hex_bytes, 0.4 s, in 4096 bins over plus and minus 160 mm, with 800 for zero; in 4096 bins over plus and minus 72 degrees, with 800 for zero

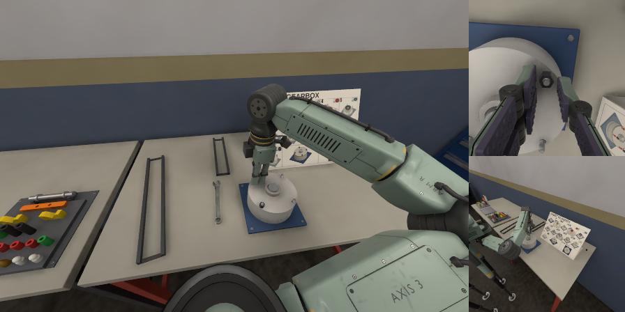R 73 393 339, 0 100 0, -20 0 98, 21. Base. Head -8 42. Camera 490, 0 67 74, 100 0 0

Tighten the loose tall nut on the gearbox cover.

81B83C80180280425AD23800800800800800
